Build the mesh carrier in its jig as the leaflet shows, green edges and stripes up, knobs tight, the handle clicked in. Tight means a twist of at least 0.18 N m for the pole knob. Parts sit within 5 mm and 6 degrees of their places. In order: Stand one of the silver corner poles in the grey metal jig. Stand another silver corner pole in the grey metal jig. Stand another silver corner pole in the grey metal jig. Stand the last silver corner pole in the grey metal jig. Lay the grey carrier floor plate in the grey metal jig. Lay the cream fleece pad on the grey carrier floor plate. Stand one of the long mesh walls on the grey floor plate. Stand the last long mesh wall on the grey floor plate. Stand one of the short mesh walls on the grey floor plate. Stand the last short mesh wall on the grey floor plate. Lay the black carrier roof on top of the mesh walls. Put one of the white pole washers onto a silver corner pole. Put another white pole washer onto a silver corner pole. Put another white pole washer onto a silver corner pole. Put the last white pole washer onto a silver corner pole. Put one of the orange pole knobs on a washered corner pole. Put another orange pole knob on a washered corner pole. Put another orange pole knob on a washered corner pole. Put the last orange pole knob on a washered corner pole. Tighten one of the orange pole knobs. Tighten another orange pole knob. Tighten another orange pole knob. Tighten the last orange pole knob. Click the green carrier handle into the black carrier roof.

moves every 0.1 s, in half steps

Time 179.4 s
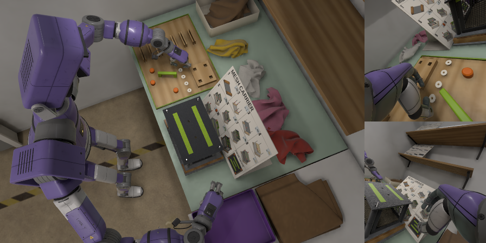C569 R512796290510584554555450567034t515523624i524571625m506571625r490540566e424765240 L480843454499600500403499523016t517475606i517432607m506457575r490460566e389767458

L499510503498500496500
hold
hold
hold
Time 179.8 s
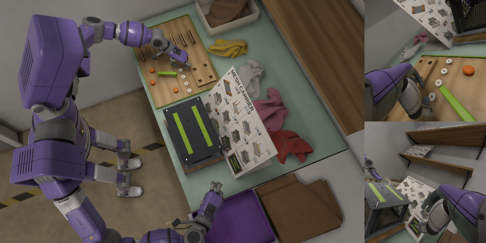C569 R512796290510584554554450567034t515523624i524571625m506571625r490540566e424765240 L480844455500600500403500523016t517475606i517432607m506457575r490460566e389767457

L500502500
L500512500
L499528498
L497538499500502500500
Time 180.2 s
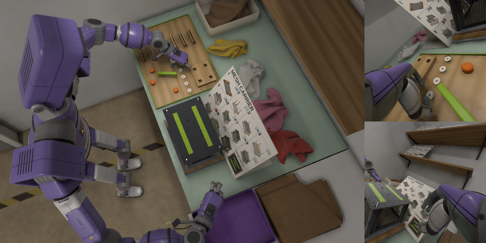C569 R512796290510584554555450567034t515523624i524571625m506571625r490540566e424765240 L480848454500600499403500524016t517475606i517432607m506457575r490460566e389769456

L498536501
L500526500t500495500i500504500
L500514500
Li500504500
